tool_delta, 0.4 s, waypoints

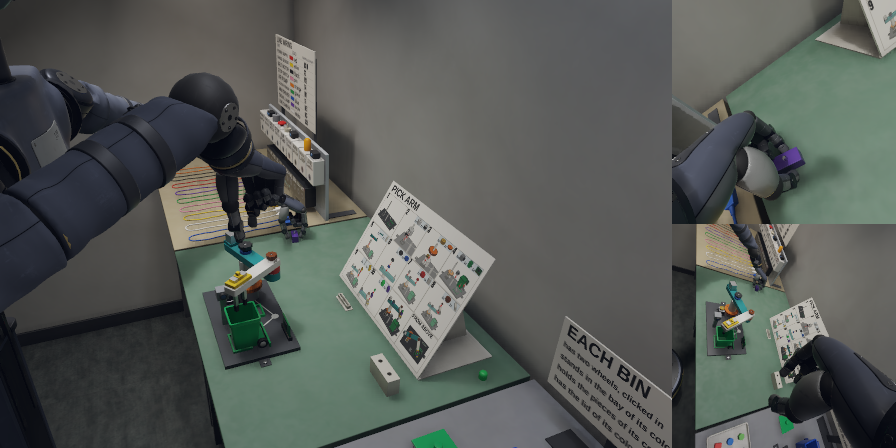R -123 340 640, 0 100 0, 28 0 96, 15, tips 15 26 125, 15 68 125, 7 44 74, -10 40 66, -22 39 60. L -119 770 1390, 3 98 -21, -98 0 -18, 14, tips 15 -26 124, 15 -67 126, 6 -43 74, -10 -41 66, -21 -39 59. Base. Camera 788, 1 47 88, 100 -1 0

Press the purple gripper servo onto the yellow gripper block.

R500500500500500500499t500500500i500500500m500499500r500500499l500500500 L501500500500500500491t500495500i501510500m500500500r500500500l499500500 B500500500
